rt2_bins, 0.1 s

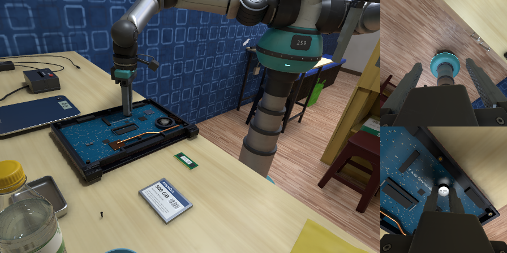R 267 -545 38, 0 0 -100, -100 6 0, 18. L 434 -22 303, 0 0 -100, 0 -100 0, 80. Camera 923 -352 398, -85 1 -52, -5 99 10

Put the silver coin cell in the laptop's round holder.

0 128 128 127 128 128 128 253 128 128 128 128 128 128 0
